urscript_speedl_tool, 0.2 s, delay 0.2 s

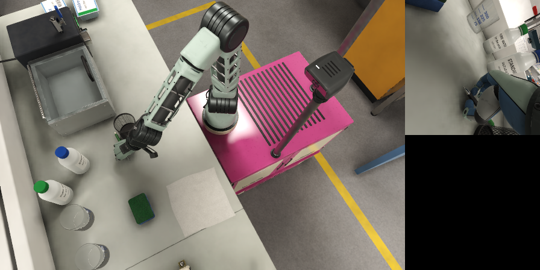R -297 1028 347, -16 95 26, -86 0 -52, 6, tips 15 25 91, 15 50 91, 6 36 62, -8 34 55, -18 33 50. Camera 1027, 1 92 39, 100 -1 0

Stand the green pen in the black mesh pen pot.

speedl(in_tool([0.000, 0.000, 0.000, 0.00, 0.00, 0.00]), a=5)
rq_move(255)
set_thumb([0.000, 0.007, 0.000])
set_index([0.000, -0.010, -0.002])
set_middle([0.000, 0.000, 0.000])
set_ring([0.000, 0.000, 0.000])
set_little([0.000, 0.000, 0.000])
